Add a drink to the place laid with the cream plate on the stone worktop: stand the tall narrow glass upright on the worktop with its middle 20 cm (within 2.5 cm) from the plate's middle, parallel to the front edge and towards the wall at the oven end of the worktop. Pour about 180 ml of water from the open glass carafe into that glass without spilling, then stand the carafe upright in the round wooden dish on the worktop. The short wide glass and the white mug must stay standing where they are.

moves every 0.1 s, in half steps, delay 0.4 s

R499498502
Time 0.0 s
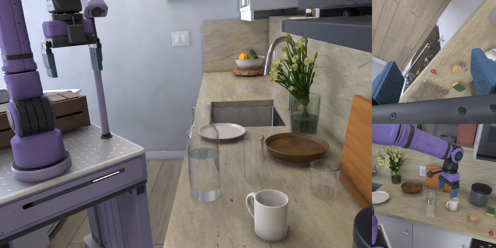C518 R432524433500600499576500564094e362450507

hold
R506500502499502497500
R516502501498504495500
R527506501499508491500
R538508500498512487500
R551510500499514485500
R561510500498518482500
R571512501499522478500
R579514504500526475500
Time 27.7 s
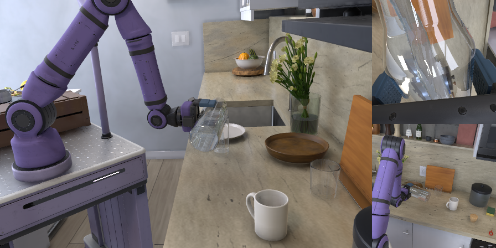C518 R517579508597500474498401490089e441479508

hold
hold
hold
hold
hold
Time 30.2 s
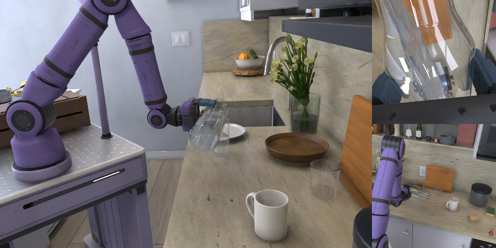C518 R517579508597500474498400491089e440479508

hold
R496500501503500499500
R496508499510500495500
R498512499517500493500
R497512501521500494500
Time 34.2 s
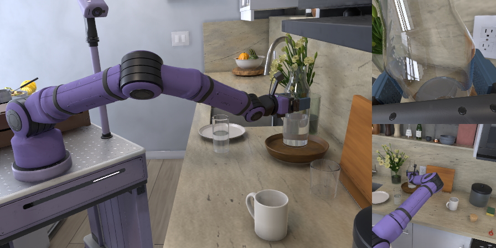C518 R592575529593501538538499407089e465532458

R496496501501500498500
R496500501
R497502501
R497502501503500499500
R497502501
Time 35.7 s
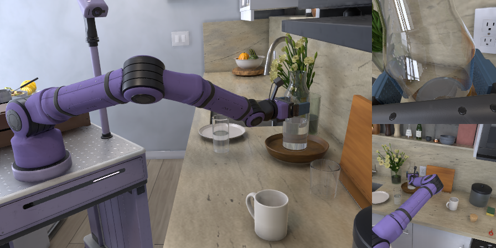C518 R592579529593500538538500407089e466535458

hold
R496496499500500500514
hold
hold
hold
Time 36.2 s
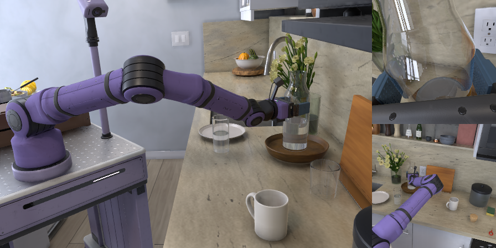C518 R592579529593500538538500407089e466535458

hold
hold
hold
hold
R489498496
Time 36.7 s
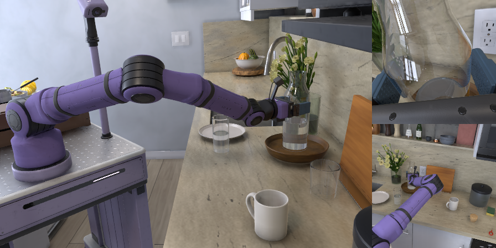C518 R592578529593500538538500407094e466535457

R477498492
R470498490
R466496488
R455494484
R442488478
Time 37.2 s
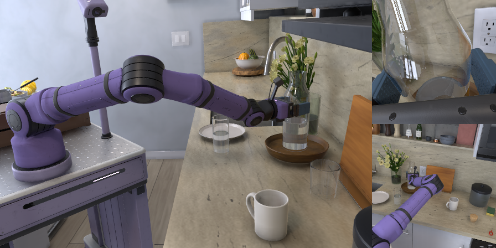C518 R591579528593500538538500407094e465534456

R431476474e460452463
R423462472e449438464
R426454475e448438465
R439454479e452446473
R456462485
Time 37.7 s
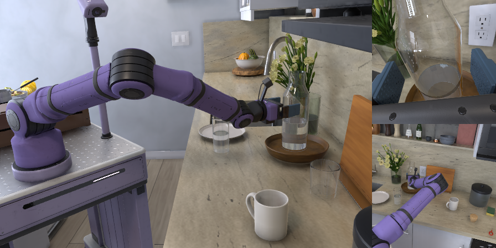C518 R578577523593500538538501407094e457526447

R474476491
R486488497
hold
hold
hold
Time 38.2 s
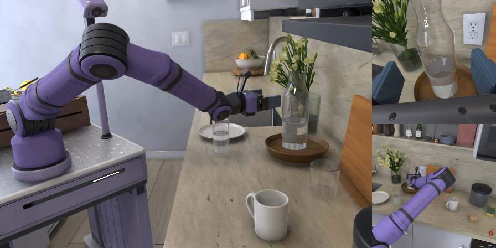C518 R563567517593500538538501407094e446513441

hold
hold
hold
hold
hold
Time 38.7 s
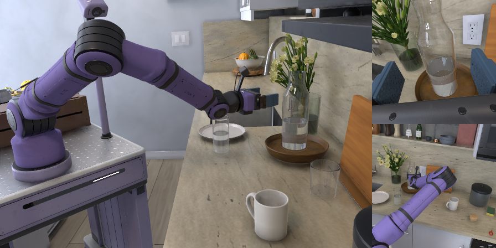C518 R562566516593500538538501407094e445513441

hold
hold
hold
hold
hold
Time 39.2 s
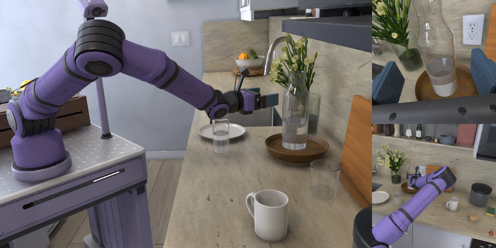C518 R562566516593500538538501407094e445513441

hold
hold
hold
hold
hold
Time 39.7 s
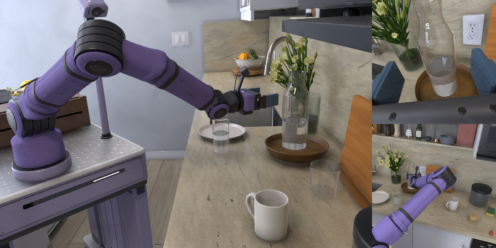C518 R562566516593500538538501407094e445513441

R499498504
hold
hold
hold
hold
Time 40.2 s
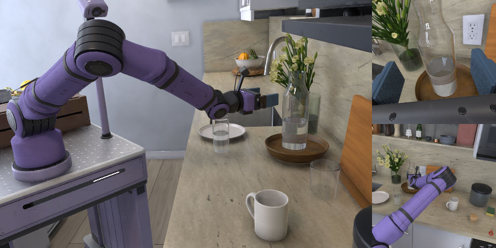C518 R562566516593500538538501407094e445513441

done
